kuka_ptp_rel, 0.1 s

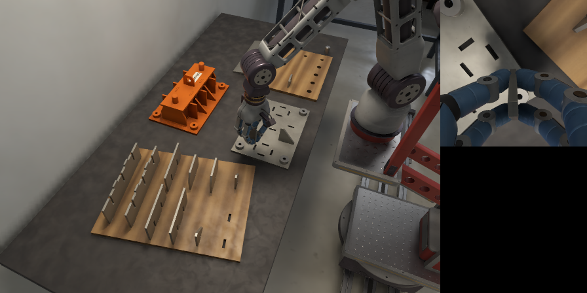R joints -39 20 117 0 43 -18, 659 296 99, 0 0 -100, 54 84 0, 0, tips 19 -8 146, 18 8 146, -18 8 146, -18 -7 146. Torso joints 380. Base. Camera 469 967 840, 27 -60 -75, -92 -40 0

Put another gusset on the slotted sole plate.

PTP_REL {A1 2.81, A2 -0.86, A3 1.96, A4 0.64, A5 -1.12, A6 -7.48}
